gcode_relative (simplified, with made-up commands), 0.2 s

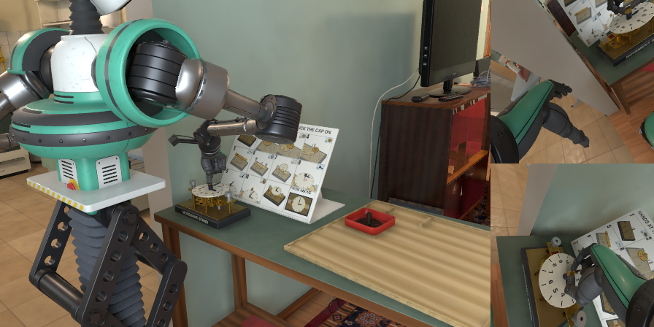R 410 111 928, 2 0 -100, 74 68 1, 4, tips 17 33 106, 18 58 109, 7 45 63, -10 43 56, -22 41 51. L 229 382 941, 0 1 -100, -100 0 0, 96, tips 15 12 123, 21 -106 124, 4 -106 125, -13 -107 122, -28 -104 102. Base. Camera -470 -890 1390, 69 66 -29, 68 -73 -5

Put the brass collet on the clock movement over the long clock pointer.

T1 G91 G1 X0.0 Y-0.1 Z1.2 A0.0 B0.0 C0.0 S0.0
T1 M100 (thumb) -0.9 -2.0 1.0
T1 M100 (index) -0.9 2.4 1.7
T1 M100 (little) -0.3 0.0 -1.0
